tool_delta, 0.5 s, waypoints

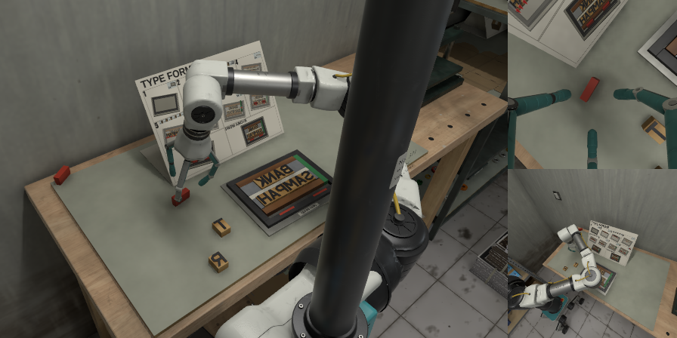R -134 756 769, -20 97 17, 73 26 -63, 72, tips 0 -42 199, 37 21 199, -37 21 199. Base. Camera 854, 4 67 74, 100 -5 0

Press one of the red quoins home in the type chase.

R501483521500500500501t500500500i500500500m500500500 B500501500
